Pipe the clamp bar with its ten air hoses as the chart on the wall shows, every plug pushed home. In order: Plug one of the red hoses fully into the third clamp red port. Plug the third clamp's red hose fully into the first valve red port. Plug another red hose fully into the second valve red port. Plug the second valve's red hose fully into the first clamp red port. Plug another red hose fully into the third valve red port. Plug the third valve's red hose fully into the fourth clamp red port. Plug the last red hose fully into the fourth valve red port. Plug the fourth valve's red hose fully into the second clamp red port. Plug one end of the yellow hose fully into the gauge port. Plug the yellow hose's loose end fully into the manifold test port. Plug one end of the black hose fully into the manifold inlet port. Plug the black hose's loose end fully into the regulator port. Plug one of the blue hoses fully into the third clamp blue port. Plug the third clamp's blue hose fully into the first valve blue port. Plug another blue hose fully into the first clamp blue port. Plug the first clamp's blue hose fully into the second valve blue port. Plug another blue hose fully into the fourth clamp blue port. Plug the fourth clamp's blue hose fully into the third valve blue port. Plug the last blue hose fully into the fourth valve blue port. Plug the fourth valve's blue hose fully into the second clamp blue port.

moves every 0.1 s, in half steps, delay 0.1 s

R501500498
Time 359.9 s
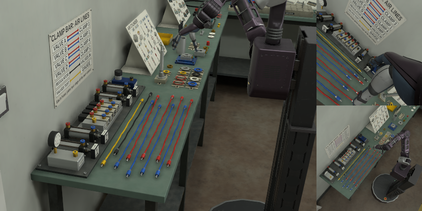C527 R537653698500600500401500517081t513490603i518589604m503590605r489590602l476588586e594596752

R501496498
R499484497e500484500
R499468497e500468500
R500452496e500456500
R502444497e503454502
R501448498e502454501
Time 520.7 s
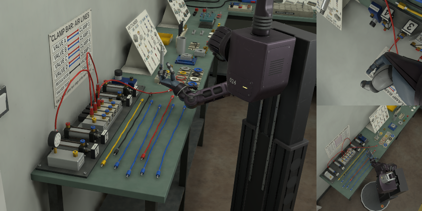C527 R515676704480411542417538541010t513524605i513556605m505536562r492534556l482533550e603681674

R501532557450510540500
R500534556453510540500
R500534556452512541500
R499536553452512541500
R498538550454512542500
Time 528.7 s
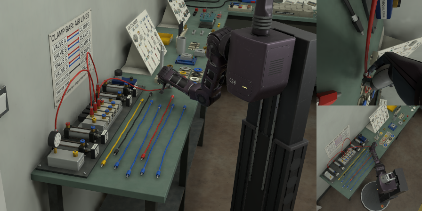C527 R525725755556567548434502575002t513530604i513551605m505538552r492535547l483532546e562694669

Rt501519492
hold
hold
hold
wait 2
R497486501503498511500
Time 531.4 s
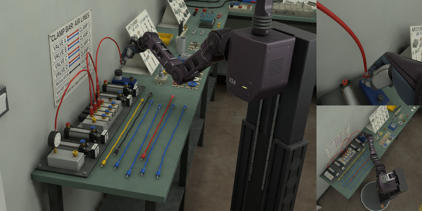C527 R459692748443580481468500595002t513530604i513551605m505538552r492535547l483532546e532676682

R434556493484522523500
R449548495490516517500
R467534497497510510500
R485516498500506504500
R497506498
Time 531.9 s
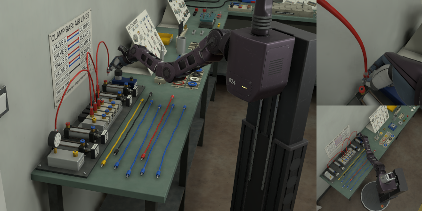C527 R447702747431571482480505598001t513530604i513551605m505538552r492535547l483532546e525673679

hold
hold
hold
hold
hold
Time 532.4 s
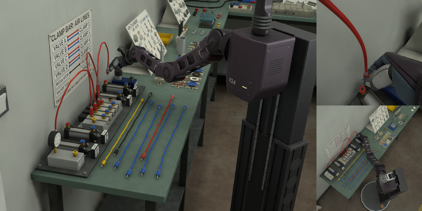C527 R447702747431570482480505598001t513530604i513551605m505538552r492535547l483532546e525673679

R502498497
hold
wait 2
R493508484510500492500
R483516474520500486500
R483516474516500489500
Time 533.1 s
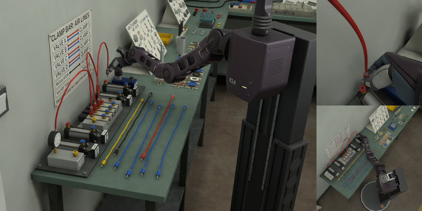C527 R446704745435574487480500598001t513531604i513551605m505538552r492535547l483532546e524675677

R491510483509500493500
R499506495503500499500
R501508498
R501510498
R502510497
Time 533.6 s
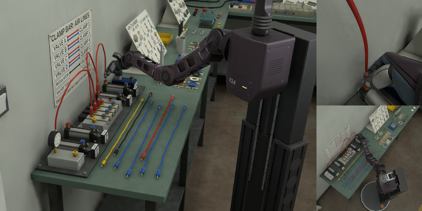C527 R444706744436576490480497598001t513531604i513551605m505538552r492535547l483532546e524676675

hold
hold
hold
R499508497
R499512497
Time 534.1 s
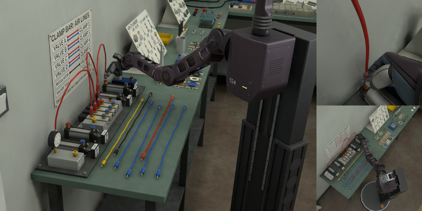C527 R445707744436576490480497598001t514531604i513551605m505538552r492535547l483532546e524676676

R499512497
hold
hold
R500508496
hold
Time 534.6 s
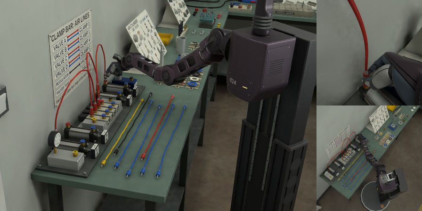C527 R445708744436576490480496598001t515531604i513551605m505538552r492535547l483532546e524675676

hold
R500510496500500496500
R500512496500500493500
R500514496
R500512496
R500512496
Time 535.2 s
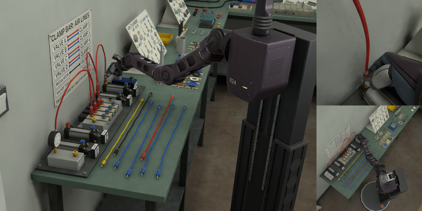C527 R445708744438578490480497598001t516531604i513551605m505538552r492535547l483532546e523675676

hold
hold
R499508495t499509497i501490497
R499504495t501500500i500499500
R500502496t500498500i500502500
R500502496499500497500t500497500i500503500
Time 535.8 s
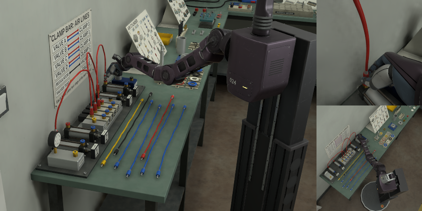C527 R445708744438578490480497598003t517530604i513552606m505538552r492535547l483532546e523675676

R499494497500500493500
R498482499499500486500
R497474501501502479500t499498500m500499502r500500501l500500501
R497476501502502478500t498497500m500499505r500498503l500500503
R500484500502502485500t497498500r500499505
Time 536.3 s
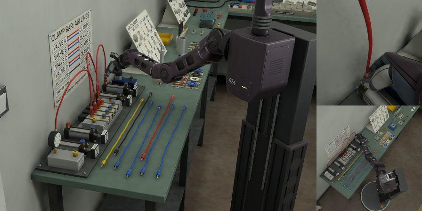C527 R444706744447584490481499598007t516527604i513555605m505537553r492535548l482532546e520671677

Rr500499503
R501496498t498499500m500498504r500500502l500501502
Rr500500502
Rm500499503
R502496497t499504500i500495500m500502503r500500503
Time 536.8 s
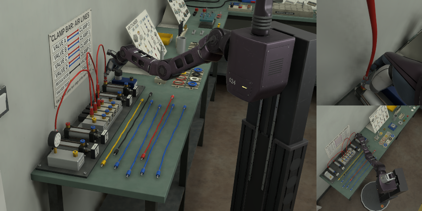C527 R444705744451587491481500598008t513525604i513555605m505535560r492534553l482533550e519670678

R502490497
R502488497i500494500
Rt500504500i500496500
R501498498t501503499i501495498
Rt502516494i503483493m500500498r500500499l500500499
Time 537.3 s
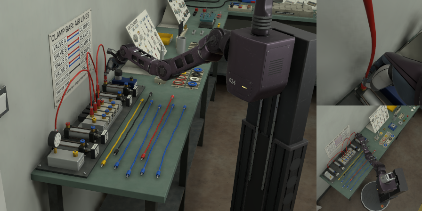C527 R444703744451587491481500598001t512529604i513548606m505537562r492534555l482533550e519670677

R501502498t504527487i506473485m500500497r500500497l500500498
R501504498t504532482i507469480l501500498
R502508497t504533482i507469480m500500497l501500498
R502514497t504531482r500500498l501500498
R502518497t504530484i507471482m500500497r500500498
